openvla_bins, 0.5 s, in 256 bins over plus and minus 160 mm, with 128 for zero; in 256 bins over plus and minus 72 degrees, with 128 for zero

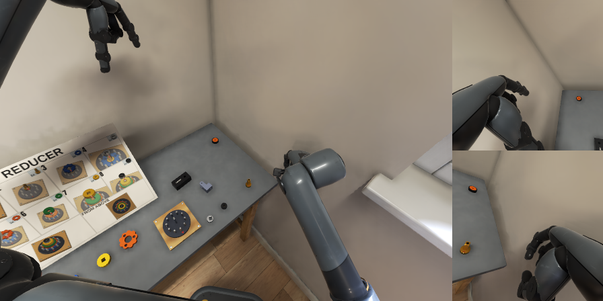R 205 79 642, 0 64 77, 14 -76 63, 9, tips 18 29 107, 26 64 109, 6 44 75, -13 41 67. L -231 -212 428, 0 64 77, -14 76 -63, 71, tips 17 13 122, 29 -105 124, 6 -44 80, -13 -39 73. Base. Camera 671, 0 -64 -77

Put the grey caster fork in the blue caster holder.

128 128 128 128 128 128 23 128 128 128 128 128 128 128 128 128 128 128 128 139 136 153 128 128 128 135 128 118 129 127 142 126 128 128 125 128 127 124 128 128 128
